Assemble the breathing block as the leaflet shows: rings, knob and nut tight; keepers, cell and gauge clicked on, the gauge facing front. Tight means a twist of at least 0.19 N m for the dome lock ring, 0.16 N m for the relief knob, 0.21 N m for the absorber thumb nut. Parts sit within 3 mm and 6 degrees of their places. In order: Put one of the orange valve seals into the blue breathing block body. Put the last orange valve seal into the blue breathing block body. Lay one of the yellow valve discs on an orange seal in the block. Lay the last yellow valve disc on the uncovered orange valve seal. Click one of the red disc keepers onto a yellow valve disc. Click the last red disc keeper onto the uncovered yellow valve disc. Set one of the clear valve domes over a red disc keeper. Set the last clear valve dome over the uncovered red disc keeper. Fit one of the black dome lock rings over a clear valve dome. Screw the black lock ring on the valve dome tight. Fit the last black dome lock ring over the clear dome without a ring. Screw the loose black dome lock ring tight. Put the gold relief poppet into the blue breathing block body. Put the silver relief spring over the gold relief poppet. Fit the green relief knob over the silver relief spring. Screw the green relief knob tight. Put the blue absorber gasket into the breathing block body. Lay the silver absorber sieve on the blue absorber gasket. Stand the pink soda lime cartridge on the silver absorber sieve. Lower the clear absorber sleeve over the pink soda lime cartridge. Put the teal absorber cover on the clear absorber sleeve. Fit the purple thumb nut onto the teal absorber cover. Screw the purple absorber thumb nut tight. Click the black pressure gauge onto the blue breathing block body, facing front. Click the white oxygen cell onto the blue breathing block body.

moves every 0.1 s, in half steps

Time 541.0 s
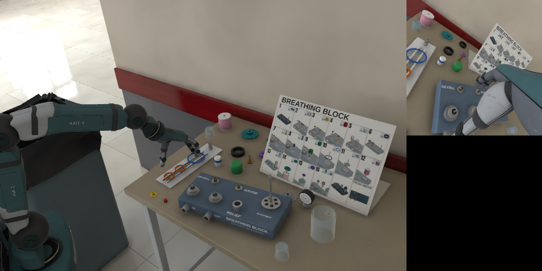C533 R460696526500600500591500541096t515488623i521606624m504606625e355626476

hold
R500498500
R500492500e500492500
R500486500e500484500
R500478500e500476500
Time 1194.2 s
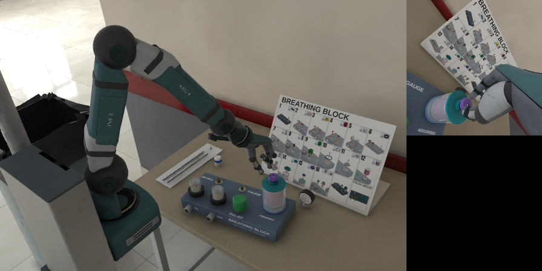C533 R528694500518596479578499563012t515528625i515567626m506544577e444576471

Rt500467501i502533501m497526544
Rt500464498i505533498m497549545
Rt501474496i506524496m498558528
Ri504511497m501534510
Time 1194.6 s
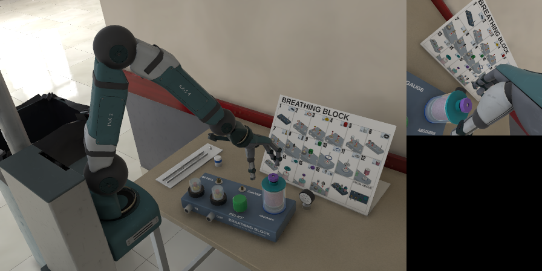C533 R528694500518596479578499563092t515491624i520601626m503594626e444576471

Rm501520500
hold
hold
hold
hold
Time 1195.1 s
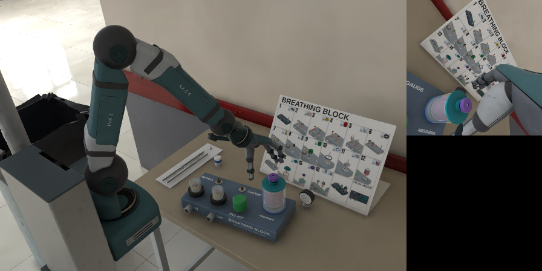C533 R528694500518596479578499563096t516488623i521604625m504606625e444576471

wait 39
R502500498500502500500t499506502i500499500m500499500
R506502499502504502500t500510503i500497501m500498500
R509504497503506505500t500510501i500493500m500491500
R510506498503508505500t500511500i500491500m500488500
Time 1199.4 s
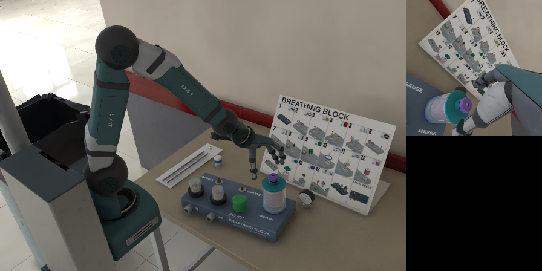C533 R529695500515597480580500560086t516498625i521597626m504601625e446576471

R510506498503508505500i500491499m500488500
R511506496504508503500t500501500i501500500m500499500
R509506495504508503500t500504500i500496500m500494500
R509508497504508503500t500511500i500489500m500488500
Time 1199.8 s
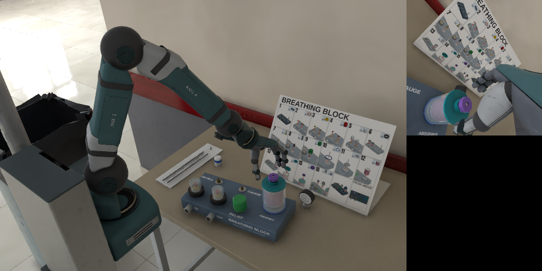C533 R531696500511598482583501556073t515503625i521591626m504592625e448577472

R509510497504508503500t500510500i500490500m500488500
R509508497504506501500t500504500i500497500m500499500
R509508497504506501500t500503500i500499500m500499500
R507510497504506503500i500496500m500495500
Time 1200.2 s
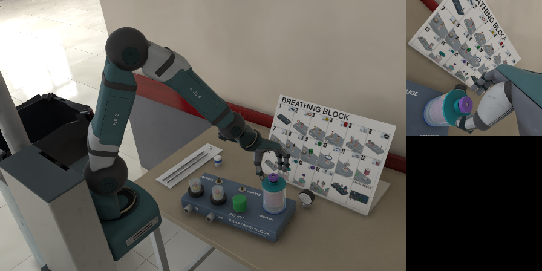C533 R533698499509598484586500552058t515511625i521584626m504585625e451578472

R504510499i500496500m500495500
R502510500t500503500i500496500m500495500
R500510500t500504500i500496500m500497500
R500512500m500496500
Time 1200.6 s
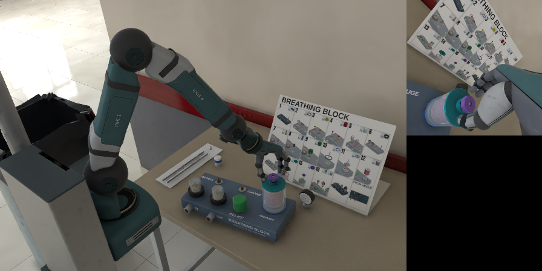C533 R534700499508598485586500551048t515515625i521578626m504578625e453579473

R500512500500502500500t500501500m500499500
R500510500t500505499i500495499m500497499
R500504500500500500500t500501500i500498500m500499500
Ri500500499
Ri500502500
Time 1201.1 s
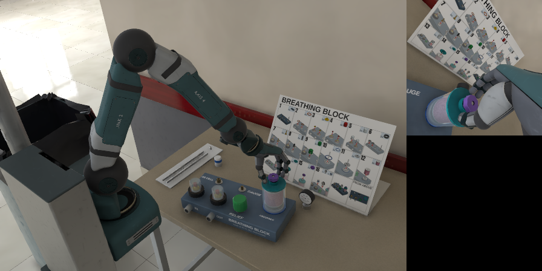C533 R534702499508599485586500550044t515517625i521575625m504576625e454580473

hold
Rt500505500i500496500m500495500
Rt500506500
Ri500495500m500495500
Rt500505500i500496500m500495500
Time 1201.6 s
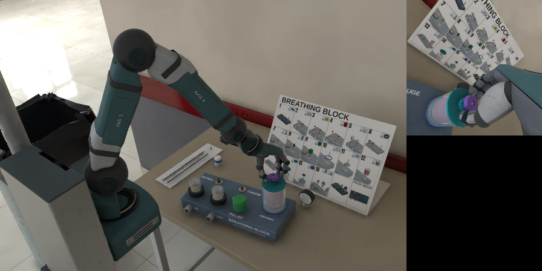C533 R534702499508599485586500550035t516522625i521572625m504571625e454580473

Rt500505500i500496500m500495500
Rt500505500i500496500m500495500
Rt500505500i500496500m500495500
Rt499500500i500496501m500500499
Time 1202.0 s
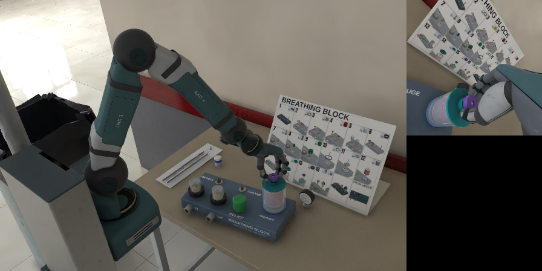C533 R534702499508599485586500550027t516525625i521568625m504568626e454580473

Rt500502499i501500500m500499499
Rt500506498i500498499m500498499
Rt500510497i500496498m500496499
Rt500508498i499497499
Rt500507499
Rt501510498i500495499m501495499
Rt501513497i500493498
R500500500502502500500
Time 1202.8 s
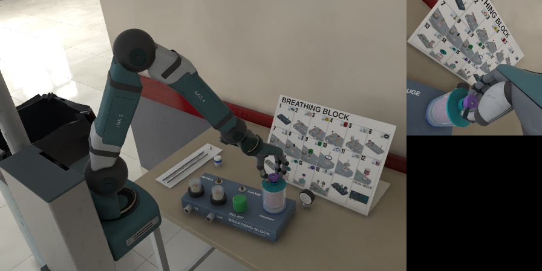C533 R534702499508599485586500550025t516527624i521566625m504567626e454580473

R502500498504506501500m500494498
R502500498506510503500
R502498498508512503500
R502498498508512503500t501515496i499492498
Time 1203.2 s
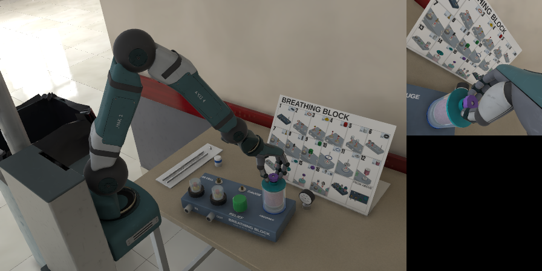C533 R534702499505599489590500544024t515527624i521566625m504567625e455580473

R502498498508512503500t502517495i499491498m500494498
R502498498510514504500t503519495i499490498m500493498
R502498498510514504500
R503500496508512503500i499491497
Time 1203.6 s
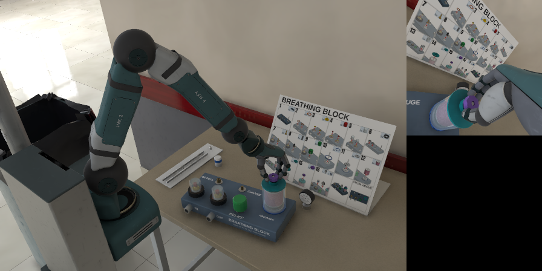C533 R534702499502600494593500536024t513527624i521565625m504567625e455580473

R503500496506510503500t506519495
R503500496504508503500
hold
hold
Rt508521494i499491497
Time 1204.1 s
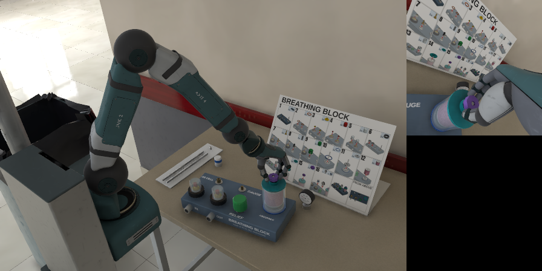C533 R534702499500600497595501532024t512527624i521565625m504566625e455580473

R503498496504504501500t508522493i499490497
R503498496506508501500m501492497
R503500496508512501500
R503500496508512501500
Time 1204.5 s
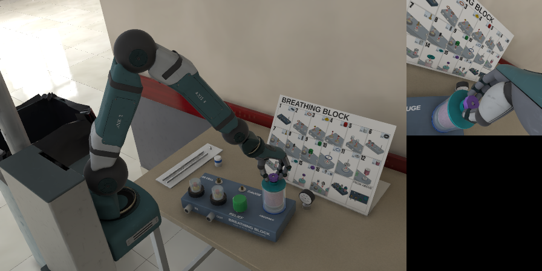C533 R534702499500600501597500526024t512527624i521565625m504567625e455580473

R503498496508512501500t510522493
R503498496506510501500
hold
hold
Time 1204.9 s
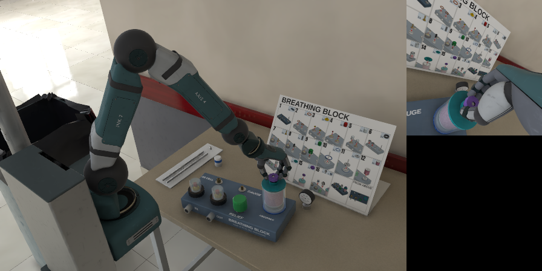C533 R534702500499600505598500522022t519528624i521564625m504567625e455580473

hold
Rt501510498i499495499m500496499
Rt499500500i500499500m500500501
Rt500498500i500502500m500502500
Rt500496500i500504500m500504500
Rt499492500i500510500m500509500
Rt498492500i500511500m500507500
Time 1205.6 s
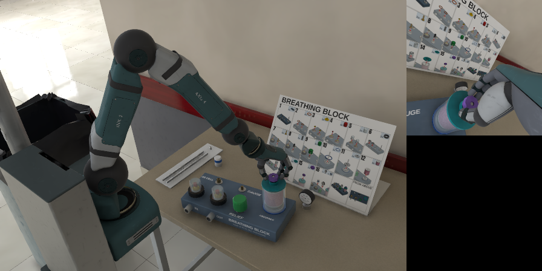C533 R534702499499600505598500521032t518523624i521569625m504571625e455580472

Rt497494500i500507500
Rt498498500
hold
hold
R498502500498496500500
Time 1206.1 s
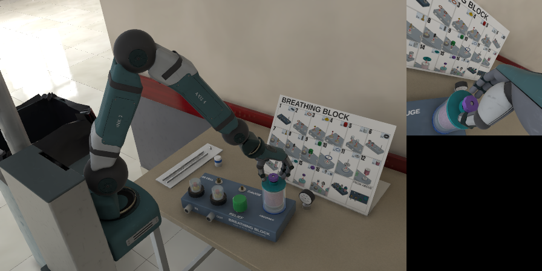C533 R534702499499600505598500521043t516518625i521576625m504575625e455580472

R498502500492490499500
R500500502488482498500
R499500504484476496500
R499500504483474493500
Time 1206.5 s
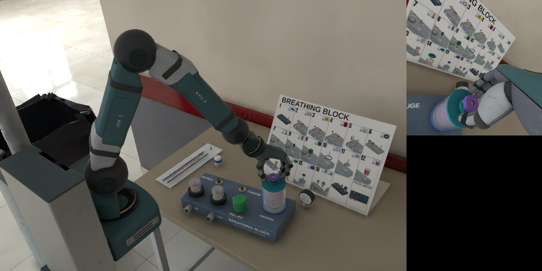C533 R534702499500600498595500530043t516518625i521576625m504575625e455580473

R498502502483474493500
R498500502485476494500
R497500504489480494500
R498500502492488497500
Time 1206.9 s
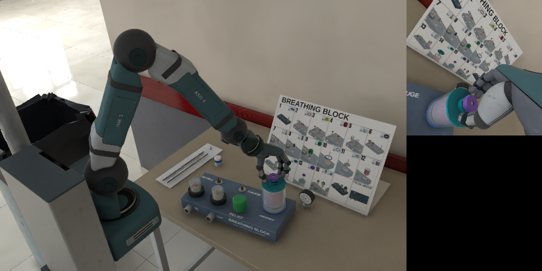C533 R534702499508599486587500549043t516518625i521576625m504575625e455580473

hold
R500500500
R500500502500500500500
hold
R500500500
Rt500506500i500496500m500495500
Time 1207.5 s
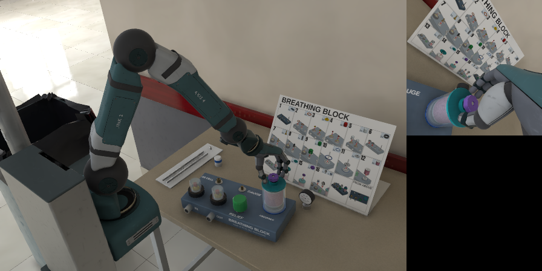C533 R534702499508599485586500551043t516518625i521576625m504575625e455580473

hold
Rt500506500i500496500m500495500
Rt499505500i500496500m500495500
Rt499504500i500496500m500495500
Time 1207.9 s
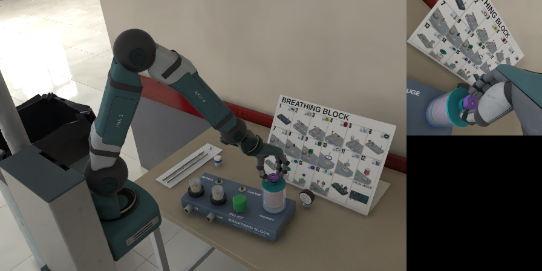C533 R534702499508599485586500550032t516524625i521572625m504570625e455580473

Rt500504500i500496500m500495500
Rt500499500i500496501m500499500
Ri500496500
Ri500495500
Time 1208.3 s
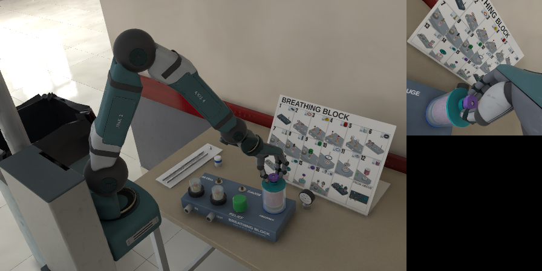C533 R534702499508599485586500550028t515524625i522566626m504568626e455580473

Rt500508499i499497499m500496499
Rt501519495i499491497m500493498
Rt502528491i499484494m500490496
Rt503528490i499483494m500490496
Ri499482494m500489496
R502500500502502500500
R502498498504506503500
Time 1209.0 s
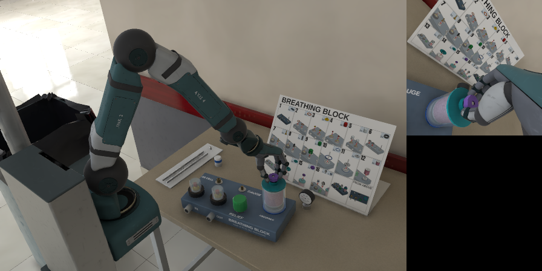C533 R534702499508599485587500550023t515527624i521565625m503566625e455580473

R502498498506508503500t502527490i499483494
R502500498508510503500
R503498496508512503500
R503498496508512503500
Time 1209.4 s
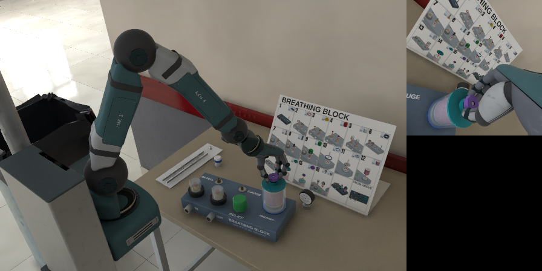C533 R534702499505599489590500544023t514527624i521565625m503566625e455580473

R503498496508512503500
R503498496508512503500
R503498496508512503500
R503498496508512501500t507528490
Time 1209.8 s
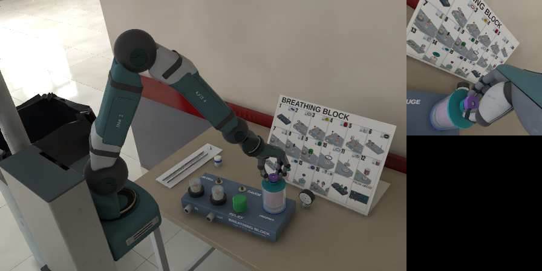C533 R534702500502600494593500536023t512527624i521564625m503566625e455580473

R503498494508512501500
R503498494506510503500
R503498496504508503500
R503498496504506501500
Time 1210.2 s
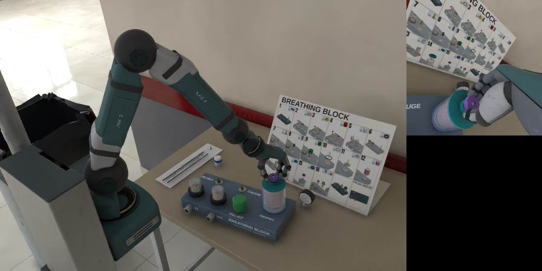C533 R534702500500600498595501530023t511527624i521564625m503566625e455580473

hold
R503498496502504500500t510529490i499485495
hold
R503498494502504500500
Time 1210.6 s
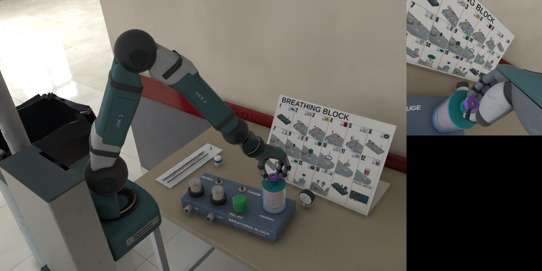C533 R534702500500600500596500528023t511527624i521564625m503566625e455580473

hold
Rt511529490
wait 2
Rt506515496i499492497m500495498
Rt499500500i500499500m500499500
Rt500498500i500502500m500502500
Rt500496500i500504500m500504500
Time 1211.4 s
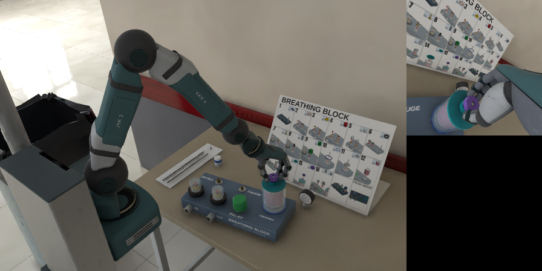C533 R534702499500600501596500527026t510524624i522565625m503566625e455580473

Rt502491500i500511500m500511500
R500500498t504489500i499514500
Rt504493500i499510500
Rt503498500i499504500m501502500
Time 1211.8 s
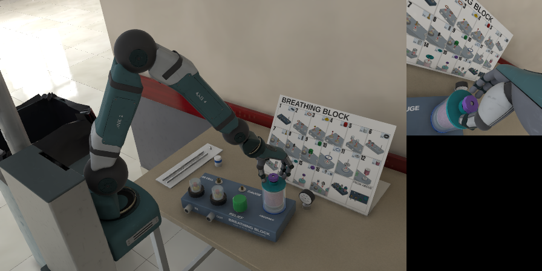C533 R534702499500600501596500527047t514515624i521578625m503577625e455580473

Ri500499500
Rt501501500i500499500
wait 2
R500498500
R500492500
R500484500
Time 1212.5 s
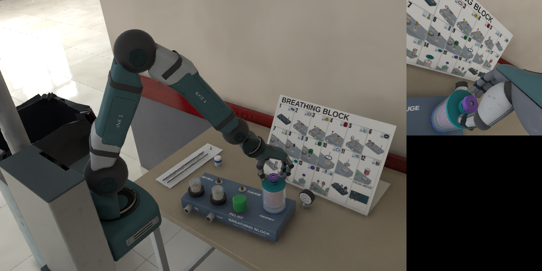C533 R534702499500600501596500527046t515516624i521577625m504577625e455580472

R500476500
R500476500
hold
hold
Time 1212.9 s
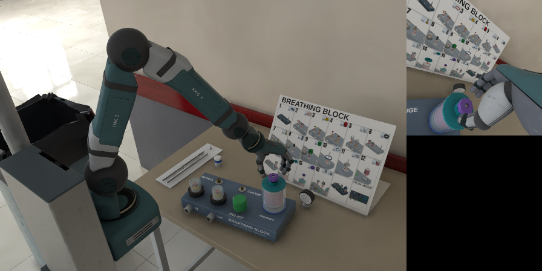C533 R534697499500600501596500527046t515516624i521577625m504577625e452579472

hold
R513484506498496500500t500501500i500499500
R531472511494492499500i500499500
R546484515492488501500t500505500i500497500m500498500
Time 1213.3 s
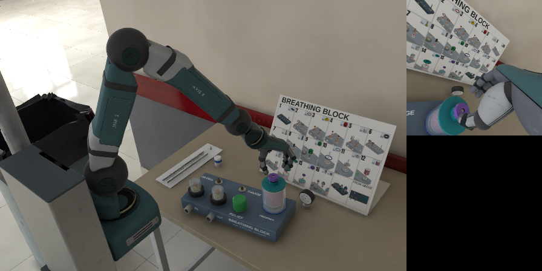C533 R537694500500600499596500529046t515516624i521577625m504577625e452579472

R556502517490486502500t500501500i501500500m500499500
R560512517490486502500t500505500i500497500m500498500
R558514519490484500500t500501500i500499500
R558516519490484500500t500501500
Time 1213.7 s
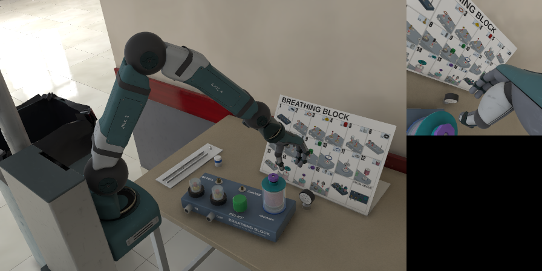C533 R549696504499600491592505539040t515520624i521575625m504575625e461584475

R556520519488482500500t500501500
R550528518488480500500t500499500
R542538515488480498500
R529548511488480498500
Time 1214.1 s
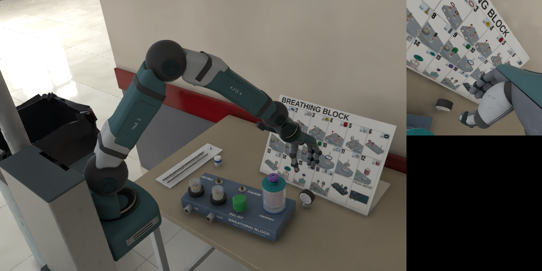C533 R560702507501598482585509551040t515520624i521574625m504575625e472591479

R515556508488482498500
R505560505490482498500
R500560502490484498500
R500554502494488499500
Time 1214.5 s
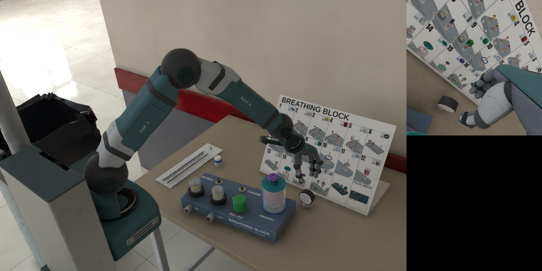C533 R562713508504597475579513560041t515519624i521574625m504575625e479598482

R500546502496492501500
R500536502495494503500
R500526500497496504500
R500512500498498502500
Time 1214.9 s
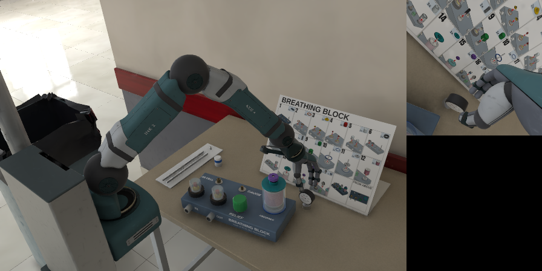C533 R562722508504596471575516564041t515519624i521574625m504575625e483603483

hold
hold
Rt500501500
R500504500t500507499i500496499m500498499
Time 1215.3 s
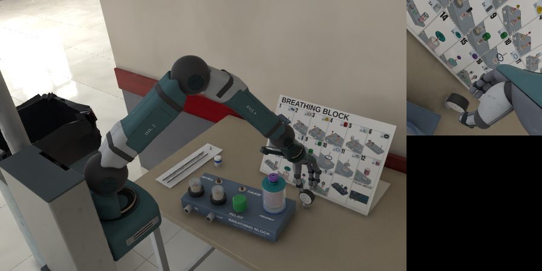C533 R562723508504596471574517565040t515519624i521574625m504575625e483603483

R500510500t500501500i500499500m500499500
R500512500t500508498i500495499m500497499
R500512502t500499500i500502500m500501500
R498510502t500506499i500497500m500498500
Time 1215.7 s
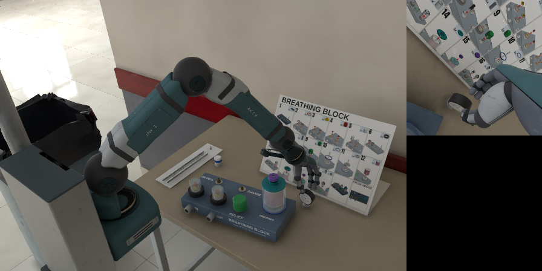C533 R562725508504596471574517565033t515524623i521572625m504573625e484605484

R498512500t500496501i500501501m500499501
R498512500t500497501
R500512500500500500500
R500512502
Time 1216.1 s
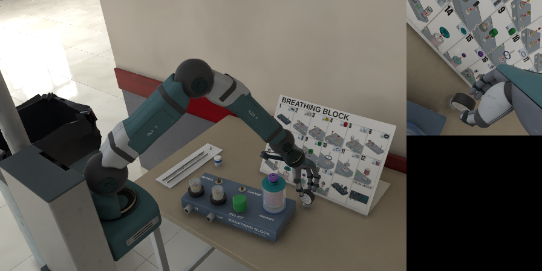C533 R562728508503596471574517565035t515522624i521572625m504572626e485606484

R500510502
R500510500
R500510500
hold
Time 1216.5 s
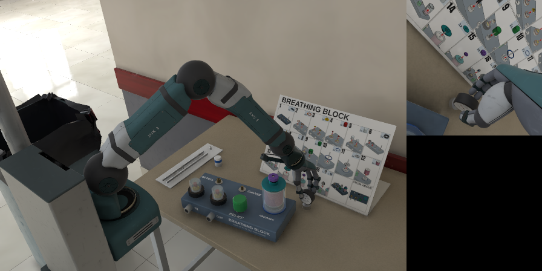C533 R562730509503596471574517565035t515522624i521572625m504572626e486608484

hold
hold
Rt500505500i500495500m500494500
hold
Rt500505500i500494500m500494500
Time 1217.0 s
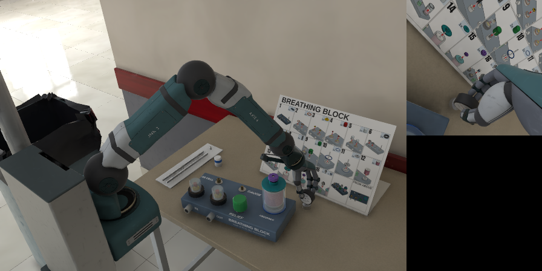C533 R562730509503596471574517565027t515526625i521568626m504567626e486608484

Rt500505500i500494500m500494500
Rt500505500i500494500m500494500
Rt500505500i500494500m500494500
Rt500500499i500494500m500499499
